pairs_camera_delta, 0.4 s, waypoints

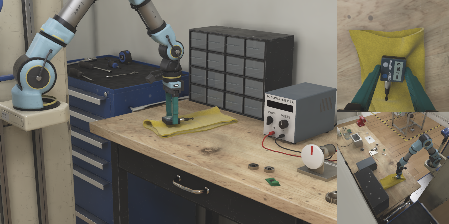R 14 23 1968, 1 96 28, -35 -25 90, 50. Camera 1501, -1 -96 -28

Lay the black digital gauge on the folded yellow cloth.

position x=+0 y=+13 z=+3 rotation rx=+0.1 ry=+0.0 rz=+0.0 grip=-6
